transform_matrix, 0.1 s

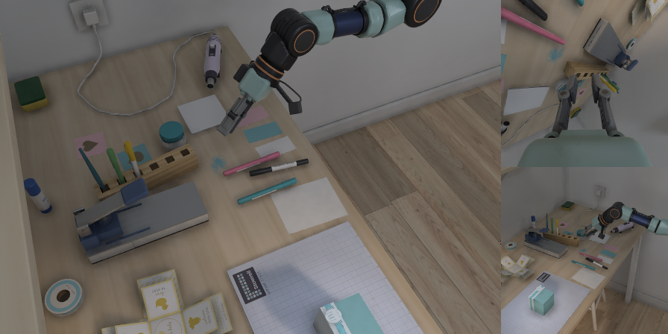R 421 -143 134, 65 -19 -73, 75 28 60, 25. Base. Camera 879 314 816, -47 -40 -79, -65 76 0
matrix: -0.088 0.755 0.650 0.421 0.942 0.276 -0.193 -0.143 -0.325 0.596 -0.735 0.134; gripper: 0.025
base: 0.000 0.000 0.000

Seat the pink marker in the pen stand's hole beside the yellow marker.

matrix: -0.311 0.701 0.642 0.400 0.794 0.563 -0.229 -0.126 -0.522 0.438 -0.732 0.127
